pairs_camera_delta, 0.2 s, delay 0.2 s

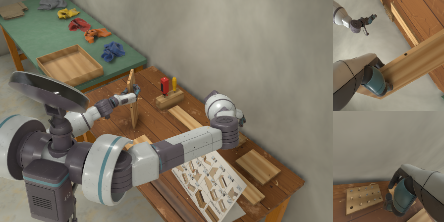R 389 92 1937, 9 76 64, 99 -3 -10, 6, tips 24 39 133, 27 77 135, 9 54 93. L -210 -136 2019, 9 -64 77, -100 -4 9, 8, tips 21 -44 153, 29 -72 154, 6 -72 153. Base. Camera 1500, -1 -75 -66

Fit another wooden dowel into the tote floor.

R: position x=+30 y=+66 z=+37 rotation rx=+0.5 ry=+2.5 rz=+1.7 grip=-1 thumb thumb_x=+0 thumb_y=+0 thumb_z=+0 index index_x=+0 index_y=+0 index_z=+0 middle middle_x=+0 middle_y=+0 middle_z=+0 | L: position x=+0 y=+1 z=+1 grip=-8 thumb thumb_x=+8 thumb_y=-45 thumb_z=-23 index index_x=+0 index_y=+34 index_z=-18 middle middle_x=+1 middle_y=+15 middle_z=-8 | base forward=+0 left=+0 turn_left=+0.0
